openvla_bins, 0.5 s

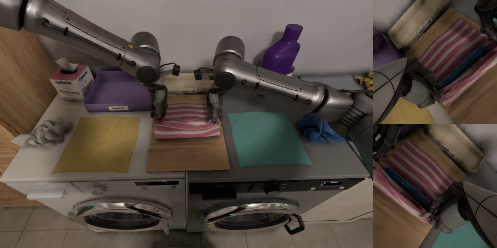R 99 -17 638, 7 95 31, -10 -30 95, 0, tips 18 46 132, 25 62 134, 6 63 135, -11 59 132. L -96 -29 640, -6 95 29, -10 29 -95, 0, tips 18 -48 132, 26 -61 135, 6 -58 134, -11 -56 131. Base. Head 0 49. Camera 552, 0 -66 -76

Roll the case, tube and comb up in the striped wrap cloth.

128 125 145 112 130 127 0 128 128 128 128 128 128 128 128 128 128 128 128 128 127 147 114 127 129 0 128 128 128 128 128 128 128 128 128 128 128 128 128 128 128 128 128
